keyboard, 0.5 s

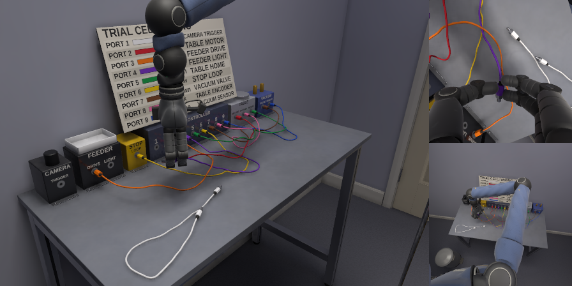R -102 413 792, 0 100 1, 21 1 -98, 5, tips 0 -15 157, 15 10 160, -15 14 159. Camera 505, 0 41 91, 100 0 0

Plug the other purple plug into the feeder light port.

> a53 f8 w7 k5 e38 j1 x5
